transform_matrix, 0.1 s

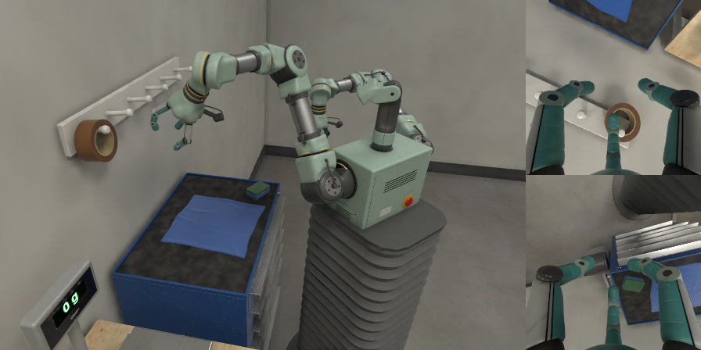R 399 -71 242, 0 0 -100, 0 100 0, 53, tips 0 -39 147, 28 16 147, -28 16 147. L 295 568 498, 54 29 -79, -83 0 -56, 68, tips 0 48 147, 34 -20 147, -33 -19 147. Camera -624 886 918, 71 -49 -51, -56 -83 1
right matrix: -1.000 0.000 -0.002 0.399 0.000 1.000 -0.001 -0.071 0.002 -0.001 -1.000 0.242; gripper: 0.053; thumb: 0.000 -0.039 0.147; index: 0.028 0.016 0.147; middle: -0.028 0.016 0.147
left matrix: 0.158 -0.828 0.537 0.295 -0.959 0.002 0.285 0.568 -0.237 -0.560 -0.794 0.498; gripper: 0.068; thumb: 0.000 0.048 0.147; index: 0.034 -0.020 0.147; middle: -0.033 -0.019 0.147

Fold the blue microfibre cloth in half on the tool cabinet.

right matrix: -1.000 0.000 -0.001 0.399 0.000 1.000 0.000 -0.071 0.001 0.000 -1.000 0.243; gripper: 0.042; thumb: 0.000 -0.036 0.146; index: 0.021 0.012 0.145; middle: -0.021 0.012 0.145
left matrix: 0.068 -0.893 0.445 0.297 -0.992 -0.014 0.124 0.542 -0.105 -0.450 -0.887 0.494; gripper: 0.053; thumb: 0.000 0.036 0.147; index: 0.030 -0.017 0.147; middle: -0.029 -0.016 0.147
